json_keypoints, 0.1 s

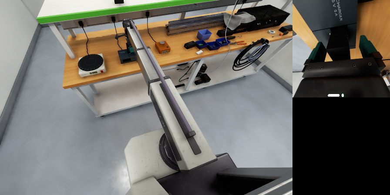R 900 13 893, 0 0 -100, 100 1 0, 94. Base. Camera 21 149 1473, 51 -16 -84, -30 -95 0
{"arm": {"points": [900.3, 13.1, 1012.9, 843.3, 12.8, 893.0, 956.9, 13.4, 892.8]}, "base": [0.0, 0.0, 0.000]}

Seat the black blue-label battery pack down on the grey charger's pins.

{"arm": {"points": [900.2, 13.0, 1030.7, 843.3, 12.8, 910.8, 956.9, 13.4, 910.7]}, "base": [-0.1, 0.0, 0.000]}
